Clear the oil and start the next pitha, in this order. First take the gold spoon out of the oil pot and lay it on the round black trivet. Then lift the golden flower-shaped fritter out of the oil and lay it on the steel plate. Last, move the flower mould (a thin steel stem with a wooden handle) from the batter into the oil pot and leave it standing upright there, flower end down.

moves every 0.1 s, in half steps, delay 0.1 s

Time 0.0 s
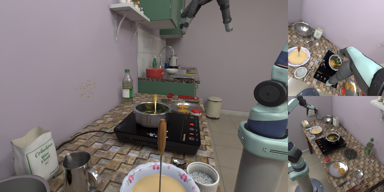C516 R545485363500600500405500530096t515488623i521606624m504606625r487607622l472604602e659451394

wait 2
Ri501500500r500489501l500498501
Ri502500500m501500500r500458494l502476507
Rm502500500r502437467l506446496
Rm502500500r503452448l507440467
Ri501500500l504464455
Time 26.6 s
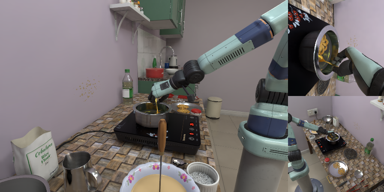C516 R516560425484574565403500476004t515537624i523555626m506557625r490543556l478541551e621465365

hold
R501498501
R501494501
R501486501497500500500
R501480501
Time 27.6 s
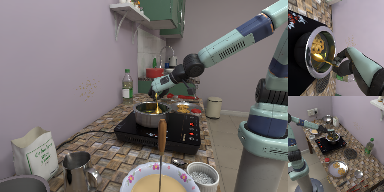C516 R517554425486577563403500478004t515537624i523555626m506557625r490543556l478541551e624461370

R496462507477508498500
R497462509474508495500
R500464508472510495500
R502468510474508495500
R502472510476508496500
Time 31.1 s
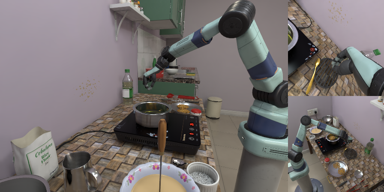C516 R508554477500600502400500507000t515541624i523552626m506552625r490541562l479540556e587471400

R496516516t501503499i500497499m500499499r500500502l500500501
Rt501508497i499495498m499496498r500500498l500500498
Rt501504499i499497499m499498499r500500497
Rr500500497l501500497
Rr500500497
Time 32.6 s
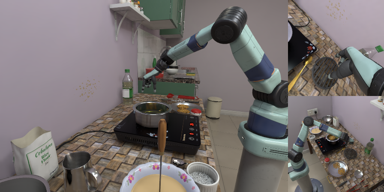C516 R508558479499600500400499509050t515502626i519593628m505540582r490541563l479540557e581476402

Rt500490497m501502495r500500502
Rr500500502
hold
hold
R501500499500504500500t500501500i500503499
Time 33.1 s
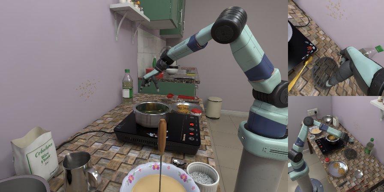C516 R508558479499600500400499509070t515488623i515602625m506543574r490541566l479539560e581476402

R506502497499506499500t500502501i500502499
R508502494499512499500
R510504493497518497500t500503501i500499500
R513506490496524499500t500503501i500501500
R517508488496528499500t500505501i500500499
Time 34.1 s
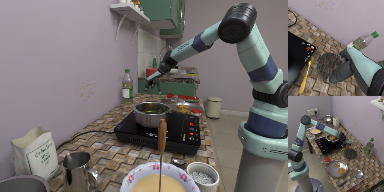C516 R514560475501600495408503538056t515497625i515593627m506543574r490541566l479539560e583477392

R528514482494544497500t500504500i500496497
R528514482493544496500t500505499i500498499
R526516481494542494500t500505500i500497501
R528514482494542494500t500509500i500492501m500500498r500500498l500501498
R527512484496542496500t500502497i500495493m500500501r500499500l501500500
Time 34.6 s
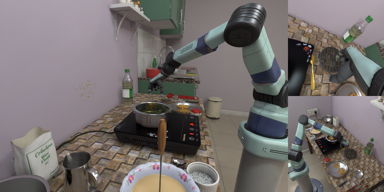C516 R519563472501600491423507563046t515505624i515589626m506543574r490541566l479539559e583480382

R527512484494544497500t500502492i500498492m500500501l500500501
R527514484494544497500t500502490i500501492r500500501
R529514484493542496500i500498492
R532514484494542494500t500505491i500496492
R532512484494542494500t500506492i500496493
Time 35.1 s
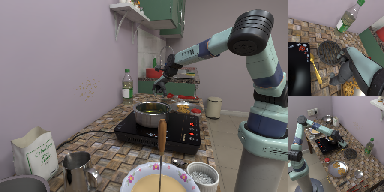C516 R525565469500599487445511583036t516511614i516581613m506543574r490540566l478539560e582488371

R529512484494544494500i500496496
R529514484494544494500t501504498i501495498
R528516485494542497500t501505499
R528518482494540497500i501495500
R527522484494538497500t500504500i500495500
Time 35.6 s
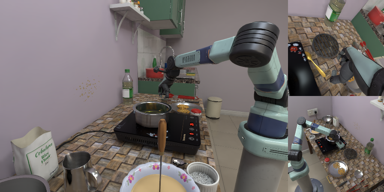C516 R530568465498598483471516594024t516520607i517575608m506543574r490540566l478539560e581497363

R521526484496532496500i500495500
R515532487497524497500
R508536488497516497500t500501500
R504538490t500499500
R500534492t500502499i500497499m500500499r500500499l501500499e493524493
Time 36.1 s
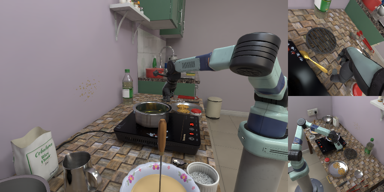C516 R534575462497598481490519598019t516523607i517569608m506543574r490540566l478539560e579504358

R500528494t501502500i500499500m500501500r500500501l501500500
Rt500502499i500498499m500500499r499500500l500500499
Rt501501500i500501500m500500501r500500501l500500501
Rl500500501
Rl501500500
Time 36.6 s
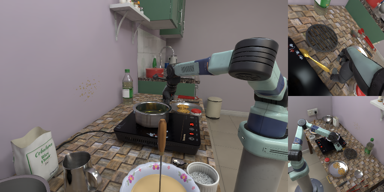C516 R534578461497598480491519598016t517525606i517568607m506543574r490540566l479539560e579507358

Rl500500499
hold
Rt500499502i500502503
Rt500494508i498509511
Rt501484516i497522517
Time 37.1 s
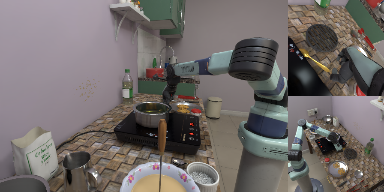C516 R534578461497598480491519598020t517523610i517572613m506544575r490540566l479539559e579507358

Rt499474515i498528512
Rt498473508i501522504
Rt498481501i501510500
Rt499491499i501503500
Rt499496499i500503499
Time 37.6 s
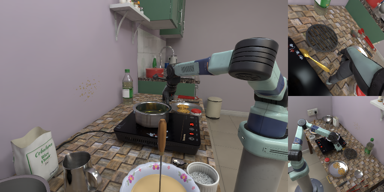C516 R534578461497598480491519598067t516491624i515603625m506544575r490540566l479539559e579507358

hold
hold
hold
R500502497t500510501i500485501
Rt500513501i500482502
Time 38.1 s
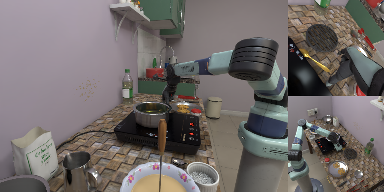C516 R534578461497598480491519598071t515488623i515604624m506544575r490540566l479539559e579507358

R500504497t500513501i500485501
R500506497i500487500
R500506497500498500500i500488500
R498506496t500503498i500488500
R498508496500498503500t500509499i500488500
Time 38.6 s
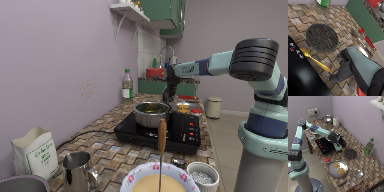C516 R534579461497598480490519598042t515504625i515578625m506544575r490540566l479539559e579507357

R500508494500498503500t500511500i500495500
R501510496500496503500t500512500i500495500
R501510496t500511500
R501510496499496501500t500511500
R501510496t500501500i500496499m500500499r500500499
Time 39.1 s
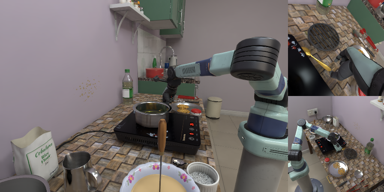C516 R534581460496598480488519597019t515522624i516568626m506544575r490540566l479539559e579507357

R501510496499498501500t500504499i500492498m500500497r500500498l500500499
R501510496499498501500t500501500i500499500m500500499r500500499l501500500
R500510494499496501500t500506499i500497499l501500500
R500510494t500502500i500505501m500500502r500500501l500500501
R500512494500496500500i499504501
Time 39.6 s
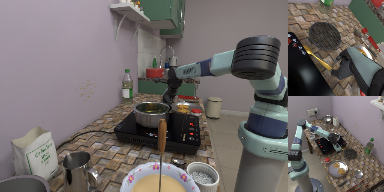C516 R534583459495598479486520597012t515526624i516564625m506543574r490540565l479539559e580506357

R500512494
R498510496499498501500
R498508496500498503500
R500508497500496503500
R500508497
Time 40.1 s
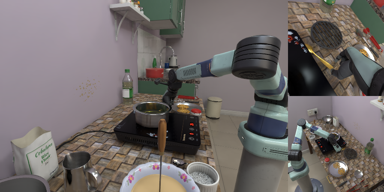C516 R534585458495598479484520597015t515526624i515567626m506543574r490540566l478539560e580506357

R500506497
R498504496
R500504497
hold
R500502500
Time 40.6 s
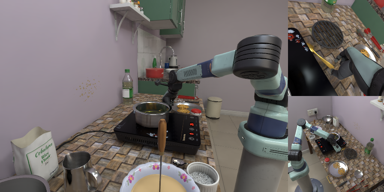C516 R534586457495598479483520596015t515526624i515567626m506543574r490540566l478539560e580505357

hold
hold
R500502500
R500504500
R501508499
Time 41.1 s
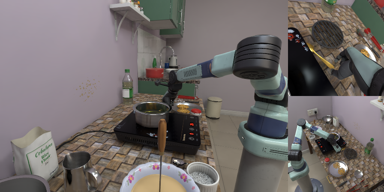C516 R534586457495598479483520596015t515526624i515567626m506543574r490540566l478539560e580506357

R500512497
R500516497
R498516496
R500516497
R498516496
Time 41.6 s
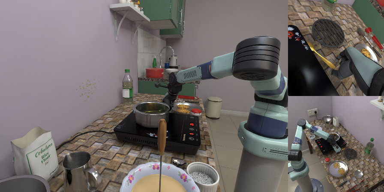C516 R534588457495598479483520596015t515526624i515567626m506543574r490540566l478539560e580506357

R497516497
R497516497
R497516497
R497516497
R497514497
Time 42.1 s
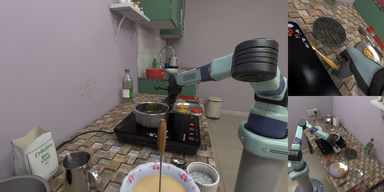C516 R533592456495598479483520596015t515526624i515567626m506543574r490540566l478539560e579508356

R497512497
R500508497
hold
hold
Rt500504501i501494500
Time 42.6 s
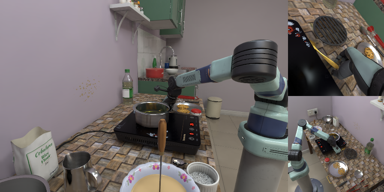C516 R533593456495598479483520596014t515526624i515567626m506543574r490540566l478539560e579509356

hold
Rt500505500i501494500
Rt499506500i500494500
Rt499506500i500494500
Rt500503499i500497499
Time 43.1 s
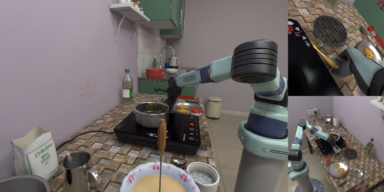C516 R533593456495598479483520596006t515531625i516560626m506543574r490540566l478539560e579509356

Rt501506497i501494497m500500497r500500498l501500498
Rr500500497
Rt501508498i501492498m500500497r500500497l501500497
Rm500500497r500500497
Rm500500497r500500497l500500498
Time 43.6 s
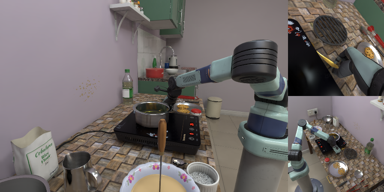C516 R533594456495598479483520596005t515532624i516559626m507544571r490540563l479539557e579509356

hold
Rm500500497r500501498l500501498
hold
hold
R501500501
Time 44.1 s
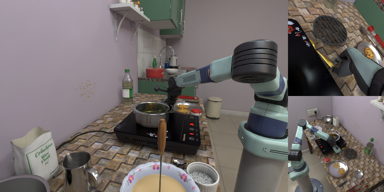C516 R533593456495598479483520596000t516535624i516555625m507544567r490541560l479540554e579509356

R506498503500498500500
R510496504r499501499
R514496505
R519496509500498500500
R523498511
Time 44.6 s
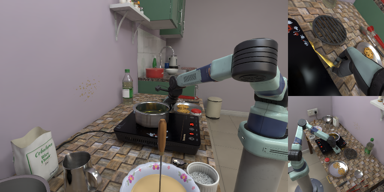C516 R535593456495598479482520596000t516535624i516555625m507544567r490541559l479540554e579508357

R529500514500496500500
R533502515500494500500
R536502518500494500500
R536500518500494500500
R536498518500494500500e499480518
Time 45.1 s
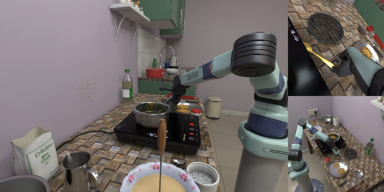C516 R540593459495598479479520596000t515535624i516555625m507544567r490542559l479540554e579504359

R536498518500494500500e499480518
R537498519500494500500e498480520
R537500519500494500500
R534500519500494500500
R533500518
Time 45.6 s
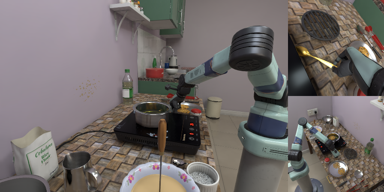C516 R548593463496598478475520595000t515536624i516554625m507544567r490542559l479540554e579499363

R527498512500496500500
R523498511500496500500
R517500508
R513500507
hold
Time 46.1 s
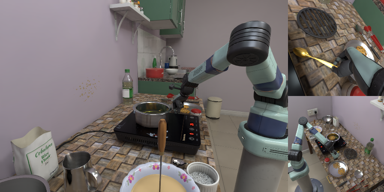C516 R552593465497598478473520594000t516537623i517553624m507544567r490542559l479540554e579496366

hold
Rt500501500
Rt499500502i500500502m500500508r500499507l500499506
hold
Rt499502501i500498500
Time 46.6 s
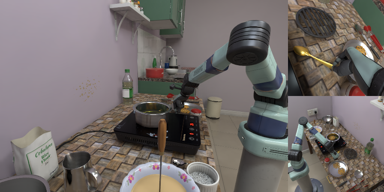C516 R553593466497598478472520594000t515538625i516553626m507543573r490540565l478539559e579495367

Rt500504500
R500498500t500502499i500497499
R500494500t500501499i500499500
R500490500t500497499i499504500
R499484499t500496500i499507500
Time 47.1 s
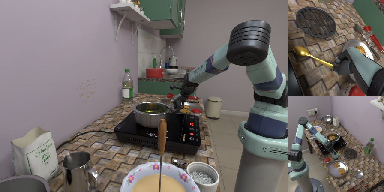C516 R553592466497598478472520594000t515539624i516553626m507544574r490541566l478539560e579495367

R497480497501500501500t500494500i499508499
R490476496504500501500t500495500i499507499
R481476491506500503500t500495500i499506500
R469480487510498504500t500496500i499504500
R459482483513498507500t500495500i499505500
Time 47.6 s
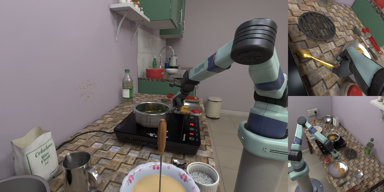C516 R551588465496598480472518594006t515532624i515562625m507544575r490541566l478539560e581495364

R453484483517498508500i500504500
R451486481517498508500t501496500i500504500
R456488480516498507500
R461490482513498507500t500498500i500503500
R469490487511498505500
